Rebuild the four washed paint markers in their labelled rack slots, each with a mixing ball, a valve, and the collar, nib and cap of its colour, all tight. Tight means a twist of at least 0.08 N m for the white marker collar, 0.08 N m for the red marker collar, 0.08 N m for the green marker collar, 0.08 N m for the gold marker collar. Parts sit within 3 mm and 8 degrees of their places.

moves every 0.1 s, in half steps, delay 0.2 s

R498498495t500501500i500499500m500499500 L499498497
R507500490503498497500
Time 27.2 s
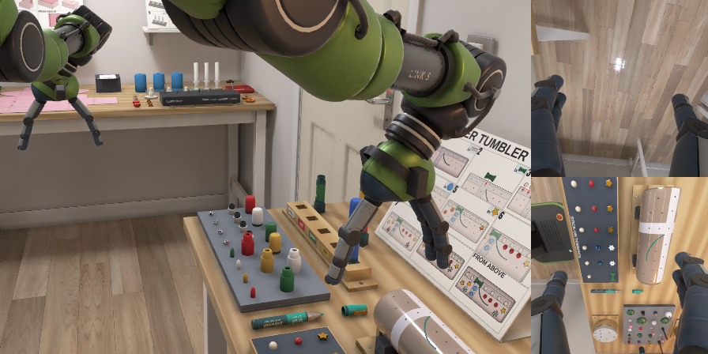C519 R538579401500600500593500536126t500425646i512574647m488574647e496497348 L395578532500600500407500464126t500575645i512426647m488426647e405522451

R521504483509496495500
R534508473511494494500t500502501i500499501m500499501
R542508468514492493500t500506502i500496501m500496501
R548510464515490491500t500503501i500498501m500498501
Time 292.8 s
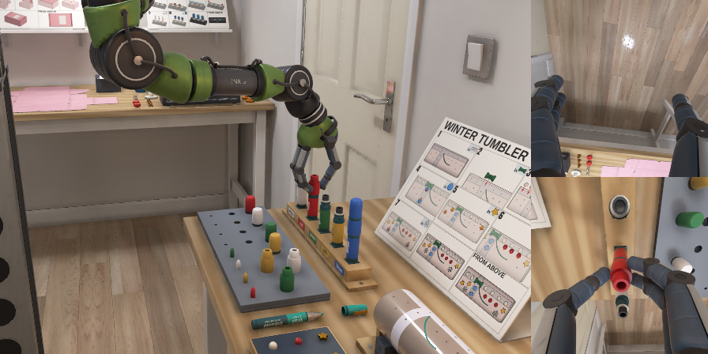C519 R530603538500600500406500467019t500481645i512518647m488518647e441529488 L384568720500600500406500465126t500575645i512426647m488426647e393511639

Rt500511496i500491497m500490497
hold
R499498497500504500500t500510497i500492498m500491497
R499498497500512500500
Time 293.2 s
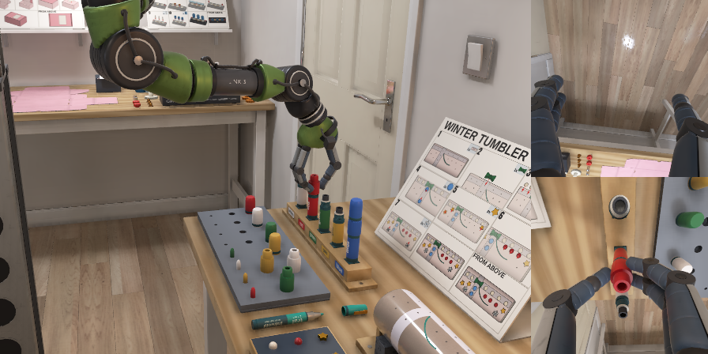C519 R530603538500600500406500467016t500483644i512516646m488517646e441529488 L384568720500600500406500465126t500575645i512426647m488426647e393511639

R499500497500522500500
R499500497500534500500
R499500497500540500500
R499498497501544498500
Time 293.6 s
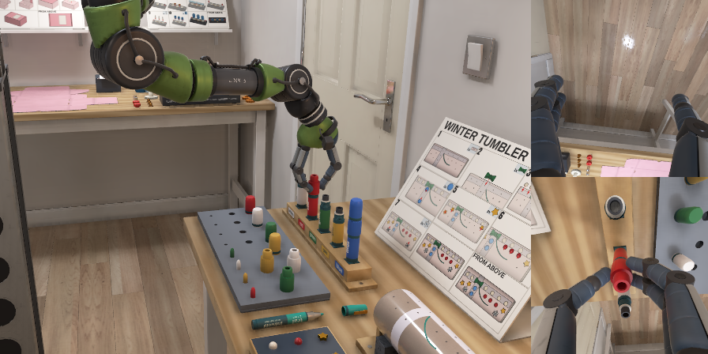C519 R530603538500600500403500475016t500483645i512516646m488517646e442529488 L384568720500600500406500465126t500575645i512426647m488426647e393511639

R497498497501546498500
R498498495501548498500
R498498495500546500500
R498500495500546500500
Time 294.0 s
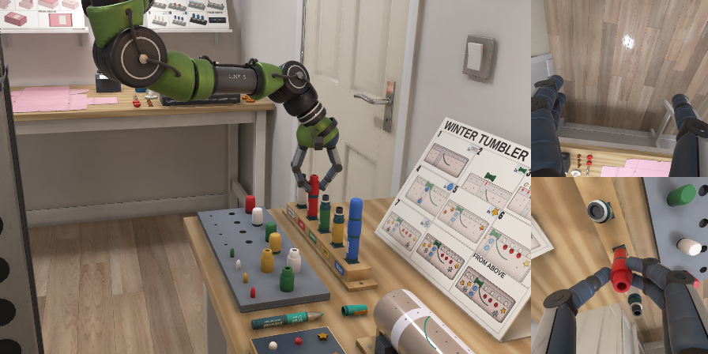C519 R530603538500600500400500501016t500483645i512516646m488517646e442529489 L384568720500600500406500465126t500575645i512426647m488426647e393511639

R499500497500546500500
R499500497500546500500
R499500497500546500500
R497500497500546500500
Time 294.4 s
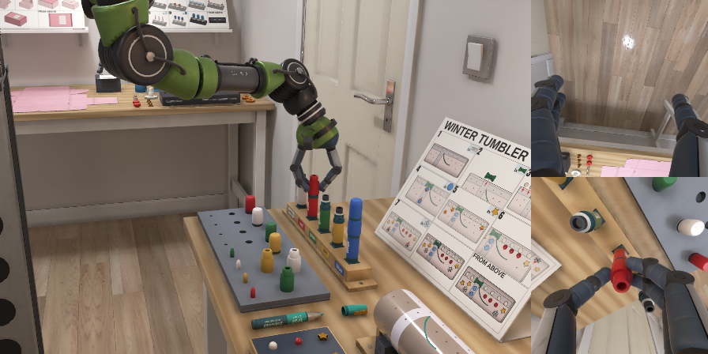C519 R529603538500600501404500529016t500483645i512516646m488517646e444528492 L384568720500600500406500465126t500575645i512426647m488426647e393511639

R497500497500546500500
R497498497499546502500
R499498497499546502500
R499498497500546500500
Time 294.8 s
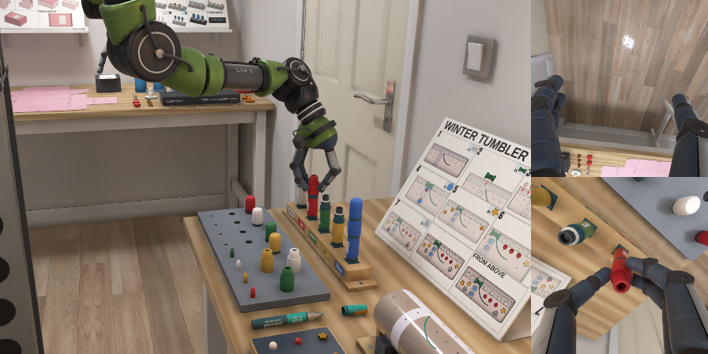C519 R529603538501600501416500554016t500483645i512516646m488517646e447527494 L384568720500600500406500465126t500575645i512426647m488426647e393511639

R499500497498546499500
R499500497498546499500
R497500497500546500500
R497500497500546500500
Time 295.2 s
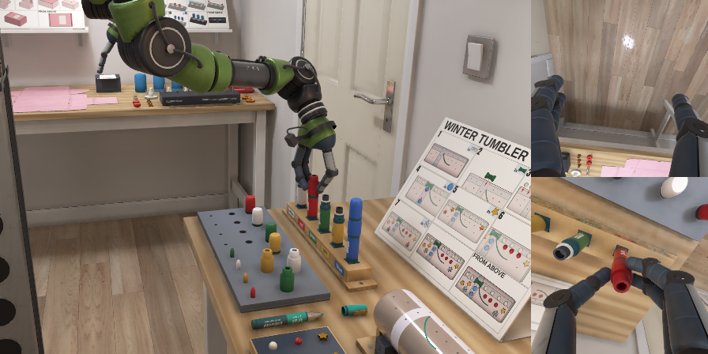C519 R529603538501600500434500575016t500483645i512516646m488517646e451526498 L384568720500600500406500465126t500575645i512426647m488426647e393511639

R497500497500546500500
R499498497499546502500
R499500497499542502500
R499498497500534500500
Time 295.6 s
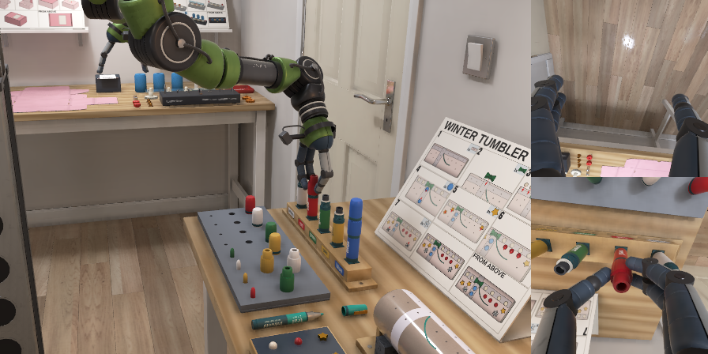C519 R529603538501600500457500590016t500483645i512516646m488517646e455524501 L384568720500600500406500465126t500575645i512426647m488426647e393511639

R499500497500524500500
hold
R499498497
hold
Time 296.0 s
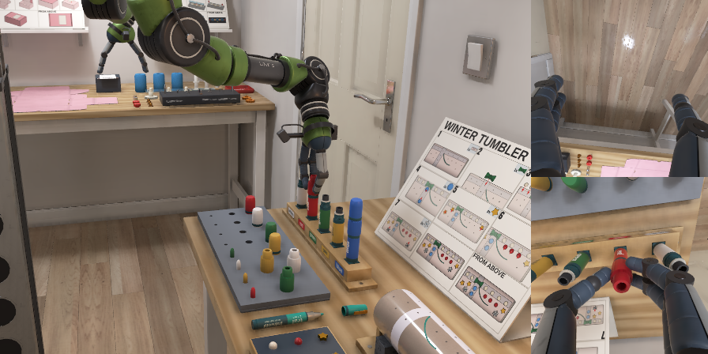C519 R529603538501600500476500597016t500483645i512516646m488517646e459522503 L384568720500600500406500465126t500575645i512426647m488426647e393511639

hold
R498500499500508500500
R498500499500518500500
R498500499500530500500
R499500497500538500500
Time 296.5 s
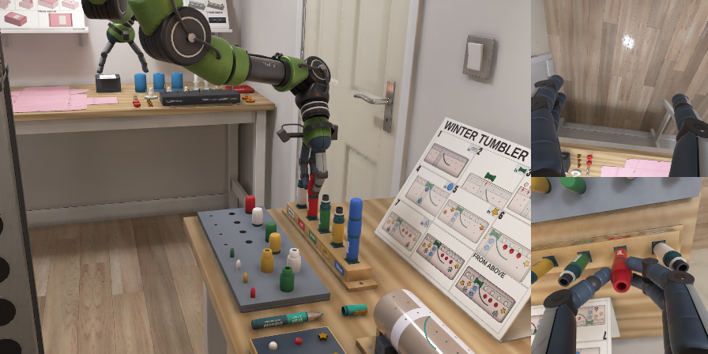C519 R529603538500600500477500597016t500483645i512516646m488517646e460521504 L384568720500600500406500465126t500575645i512426647m488426647e393511639

R499500497500544500500t500511496m500490497
R499500497500546500500t500510496i500493498m500491497
R499498497502546501500
R497500497502546501500t500512495i500492497m500490496
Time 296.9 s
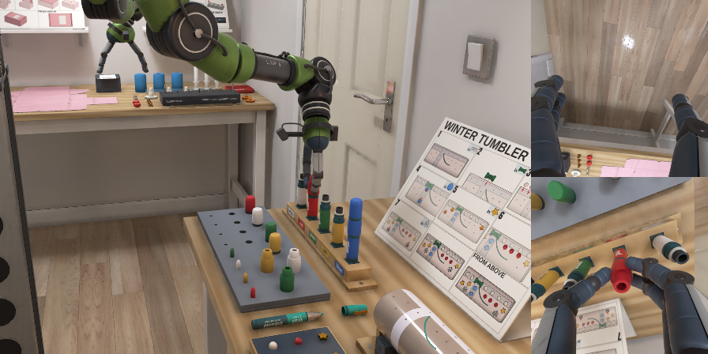C519 R529603538500600499498501600016t500483645i512516646m488516646e463519506 L384568720500600500406500465126t500575645i512426647m488426647e393511639

R497498497500546500500t500511496m500490497
R497498497500546500500t500510496i500493497m500491497
R499498497500546500500
R499500497500546500500t500509497i500493498
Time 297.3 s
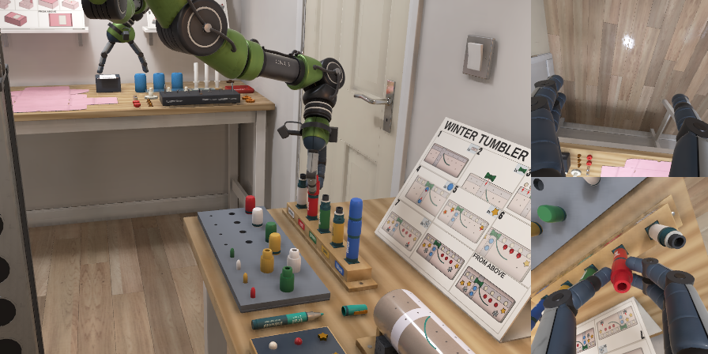C519 R529603538500600500526500597016t500483644i512516646m488517646e467517507 L384568720500600500406500465126t500575645i512426647m488426647e393511639

R499498497500546500500
R499500497499546502500
R499498497502546501500
R499498497502546501500
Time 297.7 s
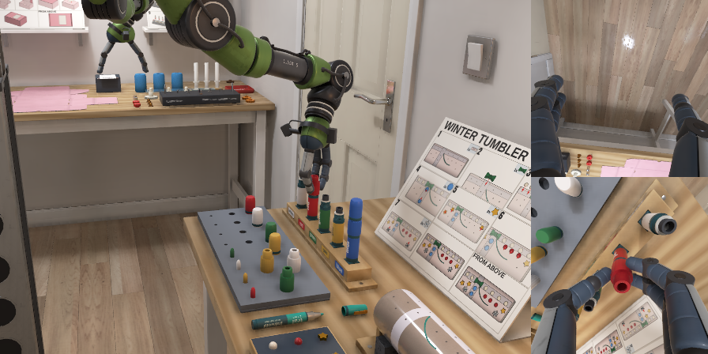C519 R529603538501600499551500586016t500483644i512516646m488517646e471515508 L384568720500600500406500465126t500575645i512426647m488426647e393511639

R498500499500546500500
R498500499500546500500
R498500499500546500500
R499500497502546501500
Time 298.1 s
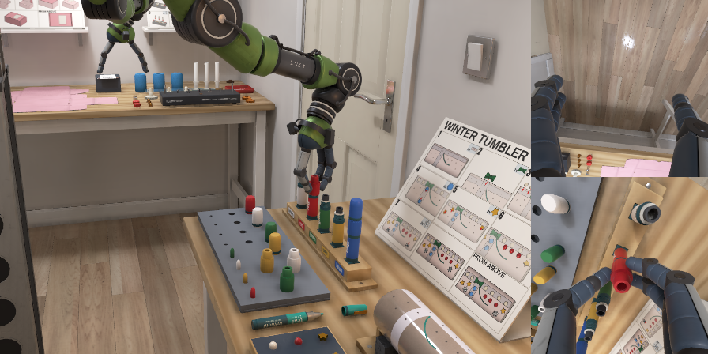C519 R529603538500600500573500568016t500483645i512516646m488517646e474513508 L384568720500600500406500465126t500575645i512426647m488426647e393511639

R499498497502546501500t500510496i500492497m500490497
R499498497502546501500t500512495i500491497m500489496
R497500497500546500500t500510496i500492497m500490496
R497500497500546500500i500493498m500491497
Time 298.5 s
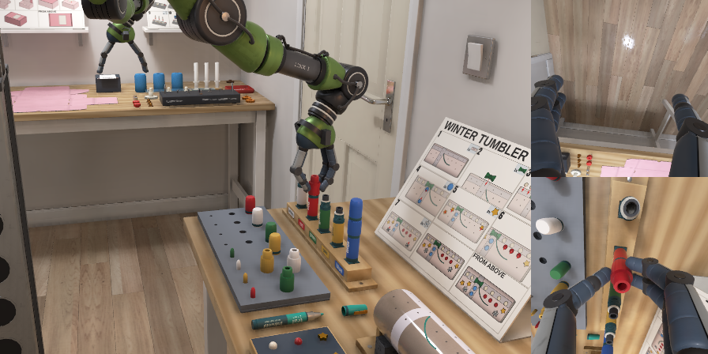C519 R529603538500600500589500546016t500483644i512516646m488517646e476513506 L384568720500600500406500465126t500575645i512426647m488426647e393511639

R497498497500546500500t500509497
R497498497502546501500t500510497m500490497
R499500497502546501500m500491497
R499500497502546501500
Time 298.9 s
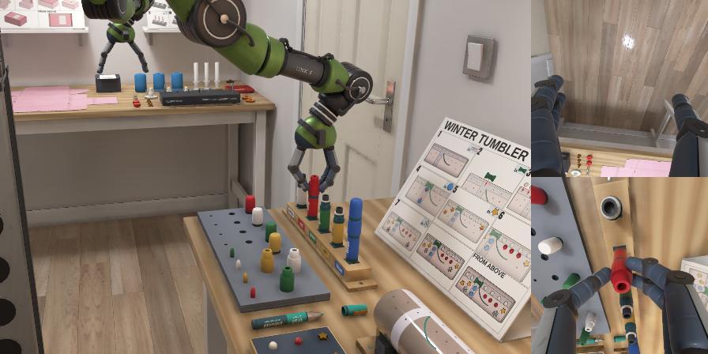C519 R529603538500600499598500519016t500483644i512516646m488516646e475514504 L384568720500600500406500465126t500575645i512426647m488426647e393511639

R499500497500546500500
R499500497500544500500t500511495i500492497m500489496
R499498497500538500500t500513495i500490497m500488496
R499498497500530500500t500511496i500492497m500489496
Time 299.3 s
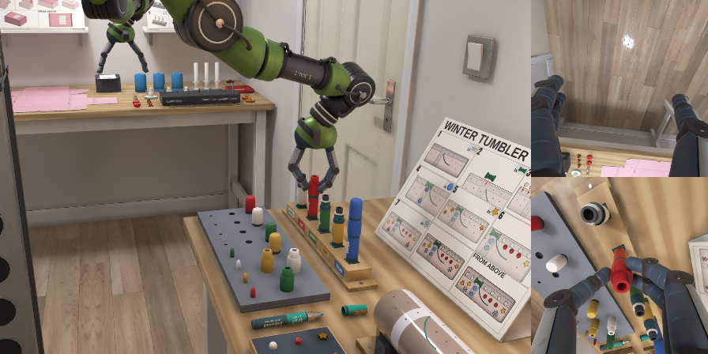C519 R529603538500600500600500492016t500483645i512516646m488517646e474515501 L384568720500600500406500465126t500575645i512426647m488426647e393511639

R499498497500518500500t500509497i500493498m500491497
hold
hold
hold
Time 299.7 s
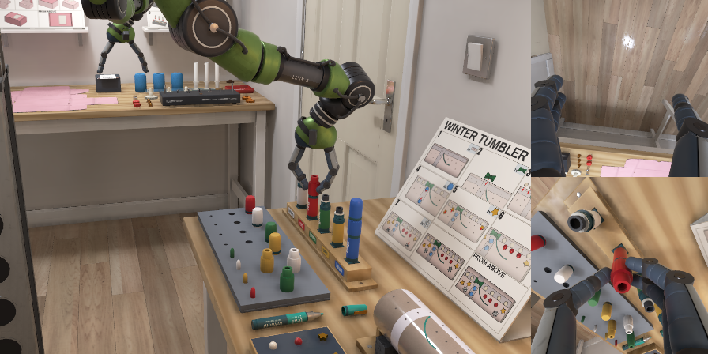C519 R529603538499600499596500473016t500483644i512516646m488517646e472517499 L384568720500600500406500465126t500575645i512426647m488426647e393511639

hold
hold
R499500497502508501500
R499500497502516501500
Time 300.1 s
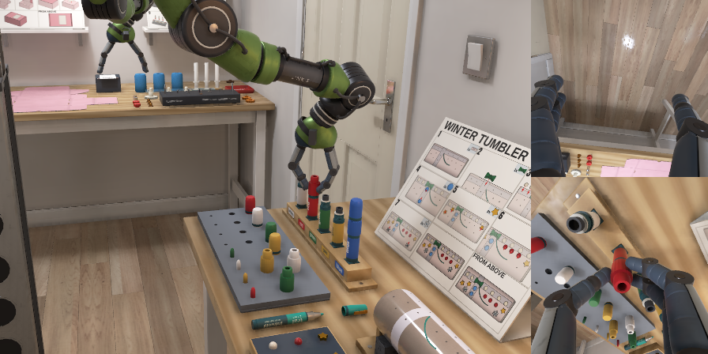C519 R529603538500600499596500472016t500483645i512516646m488517646e472517499 L384568720500600500406500465126t500575645i512426647m488426647e393511639

R499500497501528498500
R498500499500536500500
R498500499500542500500
R498498499500544500500t500511496i500492497m500489496
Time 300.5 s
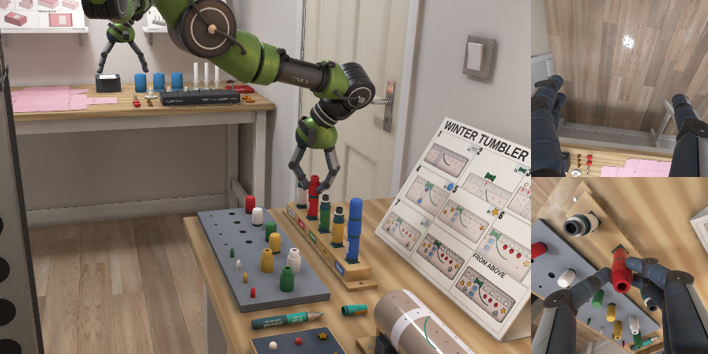C519 R529603538499600500593500464016t500483645i512516646m488517646e471517498 L384568720500600500406500465126t500575645i512426647m488426647e393511639

R499500497501544498500t500509497i500493498m500491497
R499498497501544498500
R499498497500546500500
R499500497502546501500
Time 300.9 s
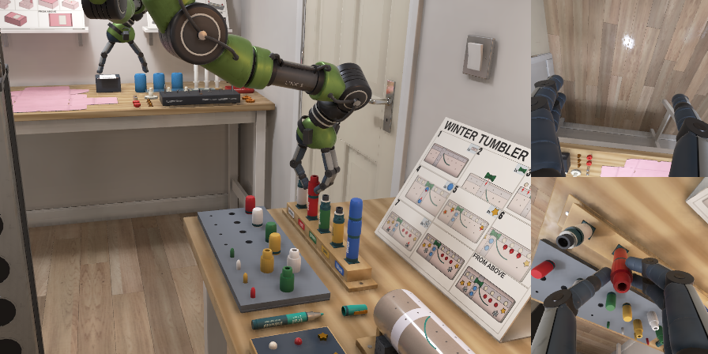C519 R529603538500600499581500442016t500483645i512516646m488516646e468520496 L384568720500600500406500465126t500575645i512426647m488426647e393511639

R501500498502544501500
R501498498501544498500
R499498497501544498500t500510496i500492497m500490496
R499498497500544500500i500493498m500491497
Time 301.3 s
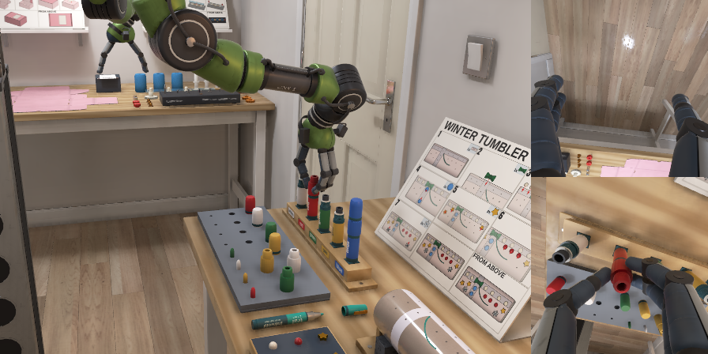C519 R529603538499600500562500422016t500483645i512516646m488516646e464522493 L384568720500600500406500465126t500575645i512426647m488426647e393511639

R499498497500544500500
R498500499500544500500t500509497i500493497
R499498497501544498500
R499498497501544498500
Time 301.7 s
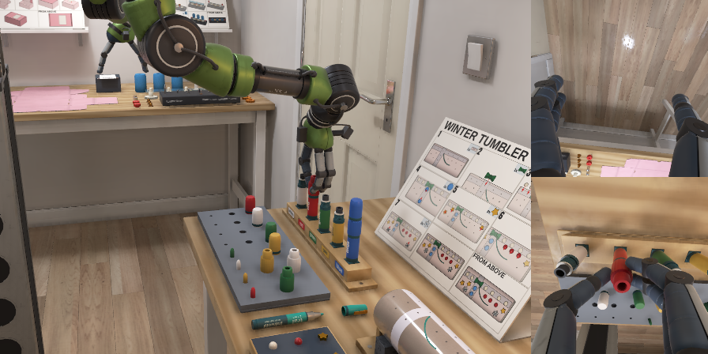C519 R529603538499600500540500408016t500483644i512516646m488517646e459524491 L384568720500600500406500465126t500575645i512426647m488426647e393511639

R499498497501544498500
R499498497501544498500
R499498497500544500500
R499498497500544500500
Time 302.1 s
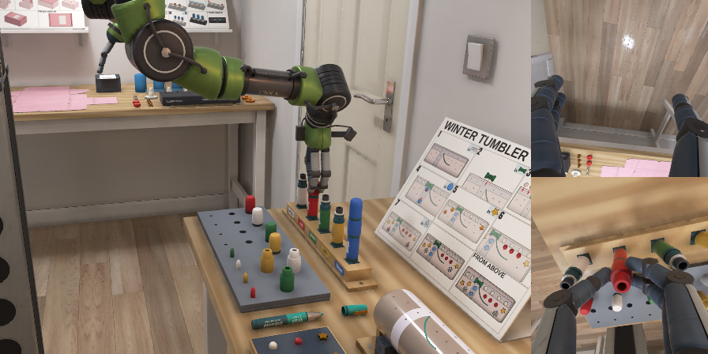C519 R529603538500600500514500401016t500483645i512515646m488517646e454526490 L384568720500600500406500465126t500575645i512426647m488426647e393511639

R499500497500544500500
R499500497501544498500
R499500497501544498500
R499500497501546498500
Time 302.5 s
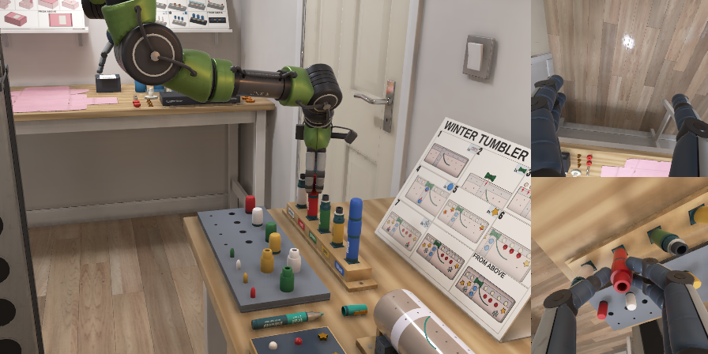C519 R529603538499600500487499401016t500483645i512515646m488517646e450527488 L384568720500600500406500465126t500575645i512426647m488426647e393511639

R501498498501546498500
R499498497500544500500
R499498497500544500500
R502498496500544500500
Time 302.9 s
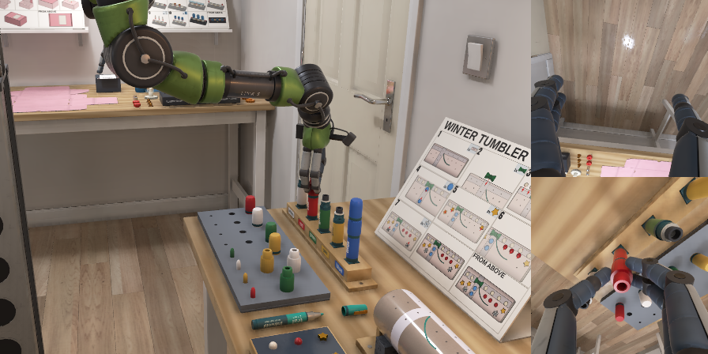C519 R529603538500600500461500408016t500483645i512515646m488517646e446528487 L384568720500600500406500465126t500575645i512426647m488426647e393511639

R500498496501544498500
R499498497501542498500
R497500497501536498500
R499500497500528500500
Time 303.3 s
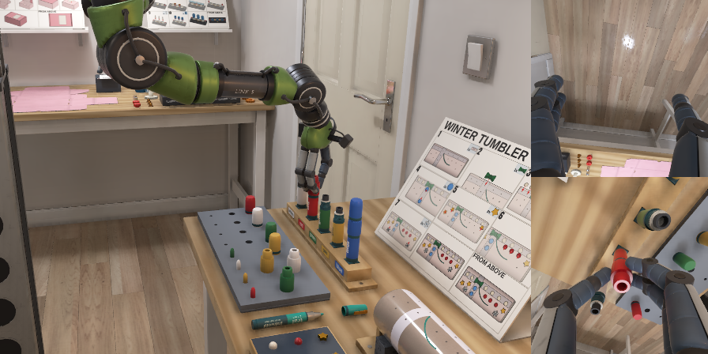C519 R530603538500600500438500421016t500483645i512515646m488517646e443529487 L384568720500600500406500465126t500575645i512426647m488426647e393511639

R499500497500518500500
hold
hold
R499498497
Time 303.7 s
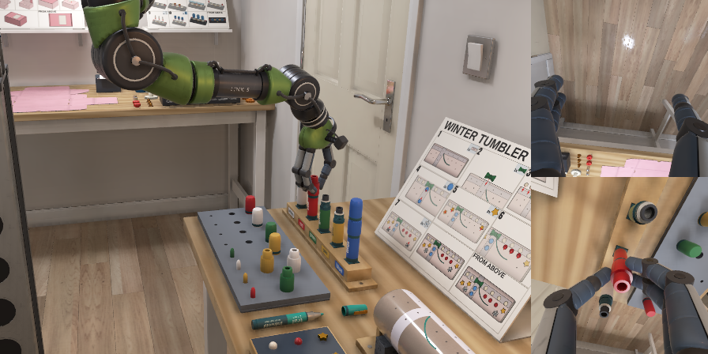C519 R529603538500600500425500434016t500483645i512515646m488517646e442529487 L384568720500600500406500465126t500575645i512426647m488426647e393511639

hold
Rt500507498i500495499m500493498
Rt500502499i500498499m500497499
Rt500499500i500501500m500501500
R499498497t500498500i500502500m500502500
Rt500497500i500504500m500504500
Rt500496500i500504500m500504500
Rt500490500i500511500m500510500
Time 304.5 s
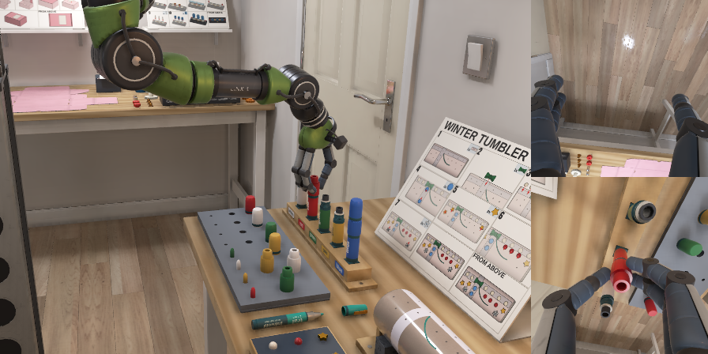C519 R529603538500600500424500435019t500481645i512517646m488518646e442529487 L384568720500600500406500465126t500575645i512426647m488426647e393511639

Rt500492500i500509500m500508500
hold
hold
hold
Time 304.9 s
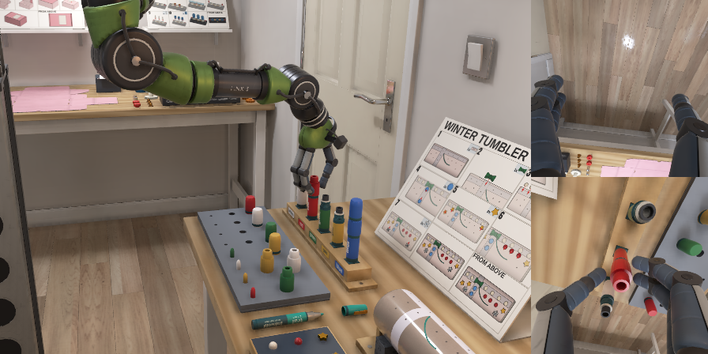C519 R529603538500600500424500435035t500473645i512525646m488526647e442529487 L384568720500600500406500465126t500575645i512426647m488426647e393511639

R497498497
R497498497500498500500
R495498496500484500500
R497500497500464500500
R497500497500440500500
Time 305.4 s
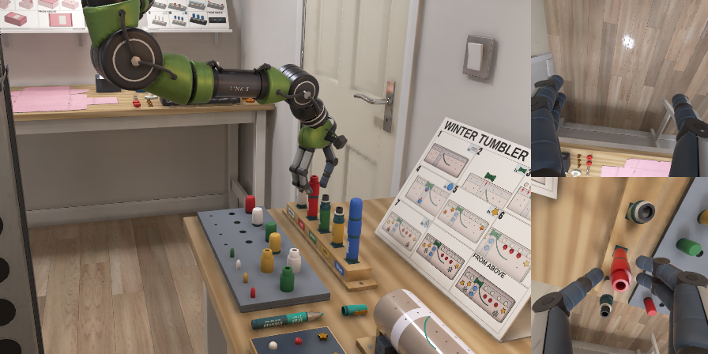C519 R529603538500600500424500434039t500471645i512528646m488528646e441529486 L384568720500600500406500465126t500575645i512426647m488426647e393511639

R499500497500420500500
R501498498502408501500
R500498500502402501500
R501498498502402501500
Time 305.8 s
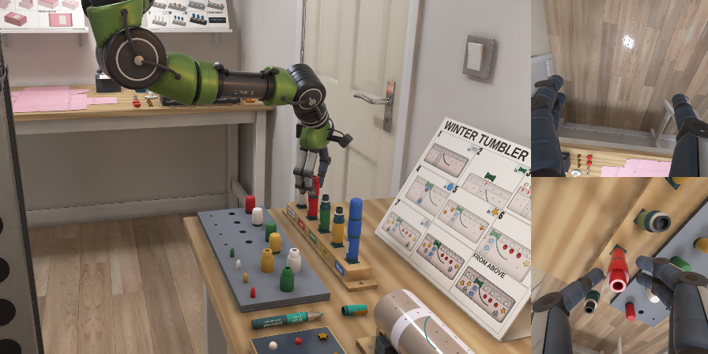C519 R529603538500600499453499412039t500471645i512528646m488528646e443529487 L384568720500600500406500465126t500575645i512426647m488426647e393511639

R501498498502402501500
R501498498502402501500
R500498500502400501500
R498498499500402500500
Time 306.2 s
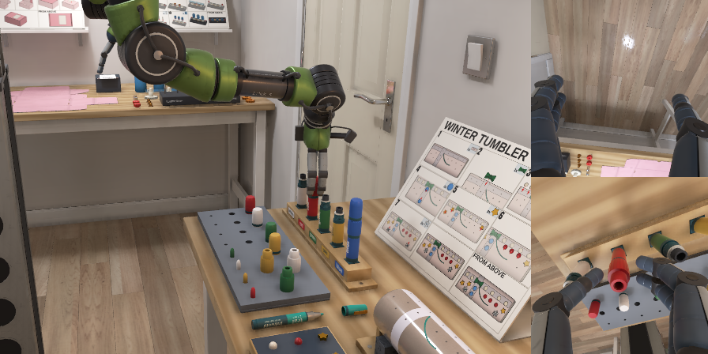C519 R529603538500600500510500400039t500471645i512528646m488528646e452527489 L384568720500600500406500465126t500575645i512426647m488426647e393511639

R499498497500402500500
R499498497500402500500
R499498497499402502500
R498498499499402502500
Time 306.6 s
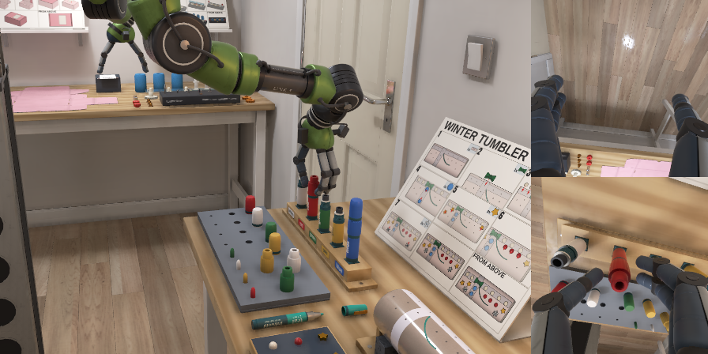C519 R529603538501600500564499423039t500471645i512528646m488528646e462523493 L384568720500600500406500465126t500575645i512426647m488426647e393511639

R498498499499402502500
R499498497499402502500
R499496497499402502500
R499496497500402500500
